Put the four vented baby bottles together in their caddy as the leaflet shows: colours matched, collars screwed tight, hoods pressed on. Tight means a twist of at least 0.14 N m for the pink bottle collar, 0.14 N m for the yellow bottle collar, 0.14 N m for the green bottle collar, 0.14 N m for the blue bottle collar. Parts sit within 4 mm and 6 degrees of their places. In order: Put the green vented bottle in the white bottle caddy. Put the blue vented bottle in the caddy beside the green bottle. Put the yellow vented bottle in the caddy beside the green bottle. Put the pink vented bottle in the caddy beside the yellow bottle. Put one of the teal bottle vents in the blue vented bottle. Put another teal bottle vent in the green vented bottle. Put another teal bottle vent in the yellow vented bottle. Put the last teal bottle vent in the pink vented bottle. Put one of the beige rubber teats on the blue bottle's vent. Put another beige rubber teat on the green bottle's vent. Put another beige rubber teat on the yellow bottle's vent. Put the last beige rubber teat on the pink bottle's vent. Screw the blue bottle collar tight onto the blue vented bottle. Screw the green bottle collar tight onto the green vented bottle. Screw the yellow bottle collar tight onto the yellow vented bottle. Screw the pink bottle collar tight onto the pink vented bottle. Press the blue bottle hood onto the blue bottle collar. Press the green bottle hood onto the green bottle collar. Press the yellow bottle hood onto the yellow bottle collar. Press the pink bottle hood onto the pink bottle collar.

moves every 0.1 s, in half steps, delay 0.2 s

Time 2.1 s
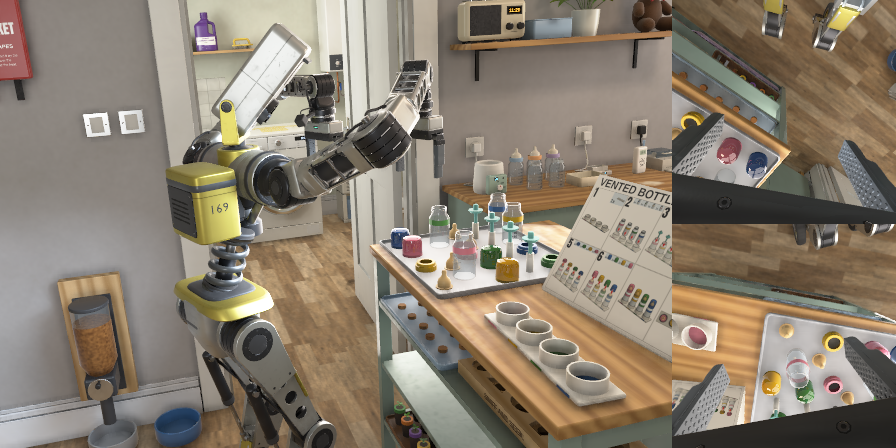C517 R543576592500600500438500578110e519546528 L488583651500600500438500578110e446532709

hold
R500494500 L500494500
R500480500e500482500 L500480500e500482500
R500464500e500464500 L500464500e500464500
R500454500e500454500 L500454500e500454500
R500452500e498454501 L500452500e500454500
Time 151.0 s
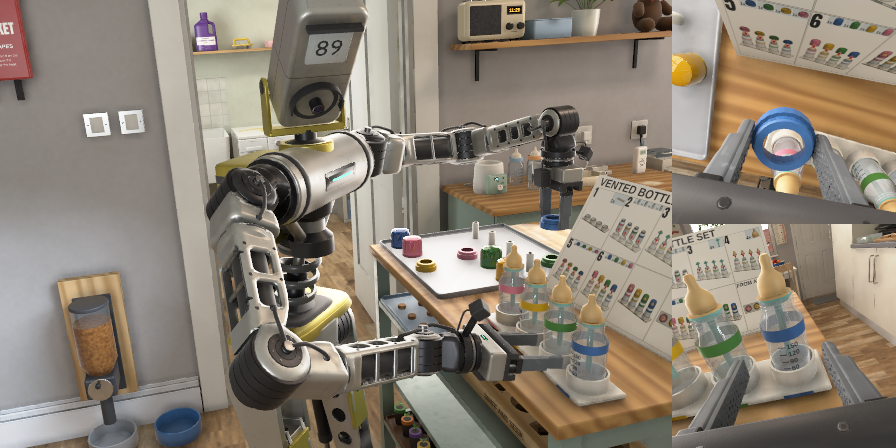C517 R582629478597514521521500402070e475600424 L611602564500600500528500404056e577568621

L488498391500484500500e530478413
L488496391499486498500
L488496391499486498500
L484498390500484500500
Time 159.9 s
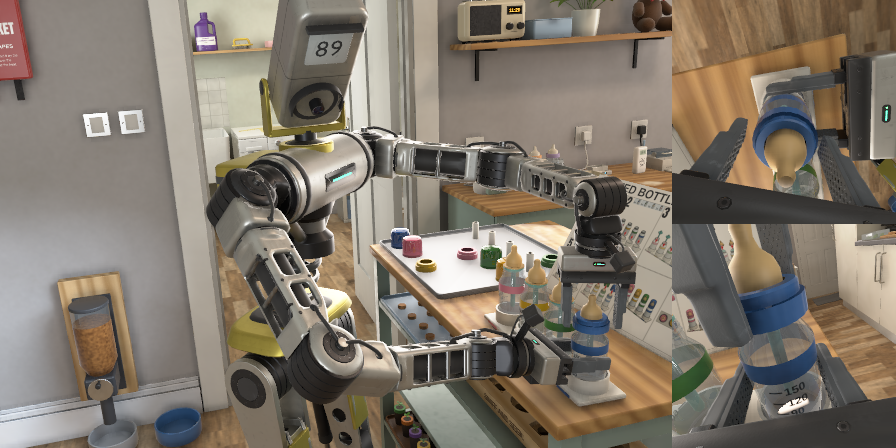C517 R604634483597514521521500402056e492606435 L601621482500600500400500508069e579567551

L498502501500394500500
L500500500500394500500
L502500499500396500500
L500500500500396500500
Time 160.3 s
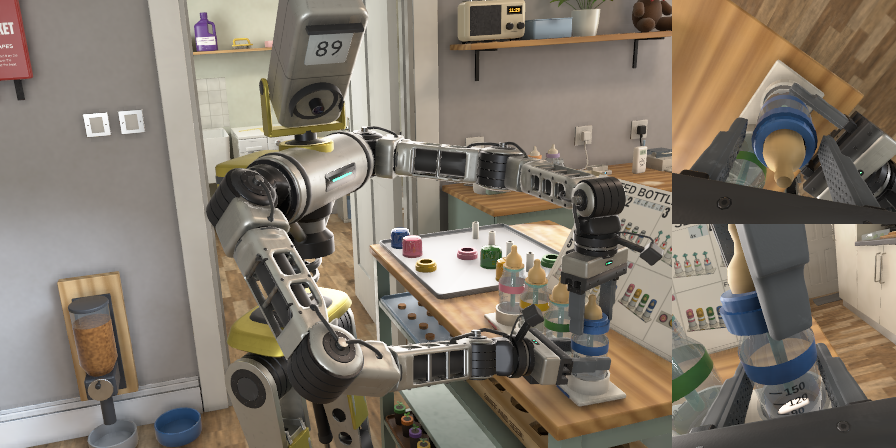C517 R604634483597514521521500402056e492606435 L600621482500600500418500443069e579567551

L500500500500394500500
L500500500500394500500
L500502500500394500500
L500502500500394500500
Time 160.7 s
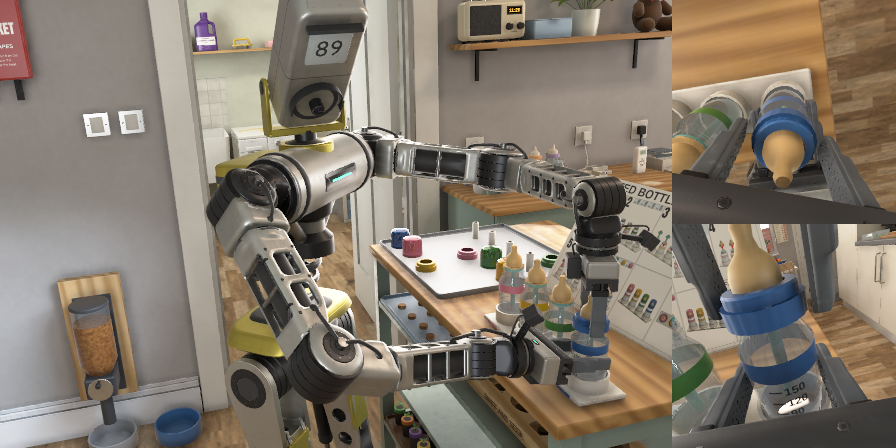C517 R604634483597514521522500402056e492606435 L601621482500600500492500400069e579568551

L500500500500394500500
L498500501500394500500
L500500500500396500500
L500498500500398500500
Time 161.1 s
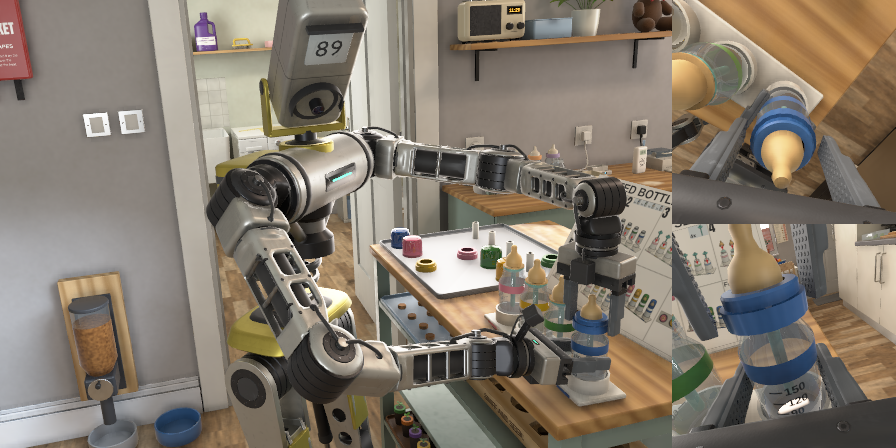C517 R604634483597514521522500402056e492606435 L601621482500600500565500424069e579568551

L500498500500414500500
L500500500500438500500
L502500501500466500500
hold
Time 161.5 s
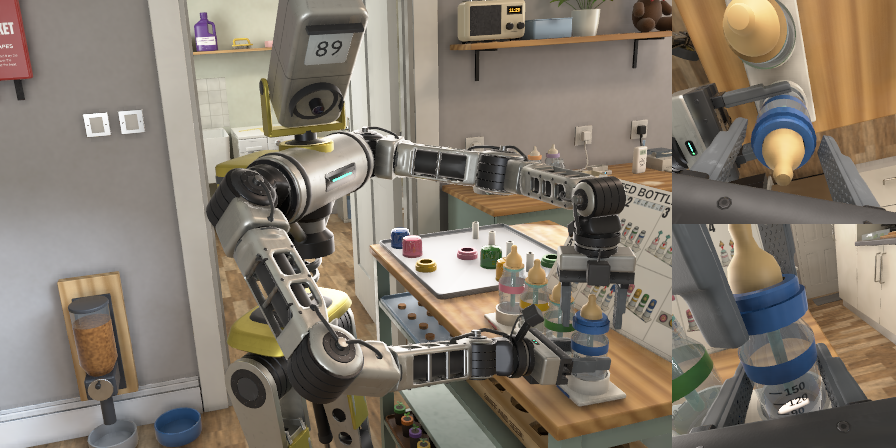C517 R604634483597514521522500402056e492606435 L600621482500600500598500483069e579569551

hold
hold
L500500500500500500460
L500500500500500500460
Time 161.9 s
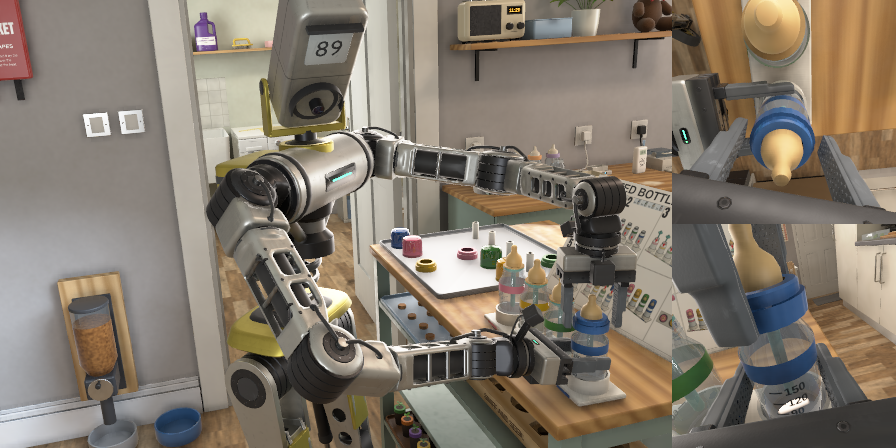C517 R604634483597514521521500402056e492606435 L601621482500600500600500492069e579569551

L502502499500500500460
L502502499500500500490
L500502500500524500490
L500502500500564500490
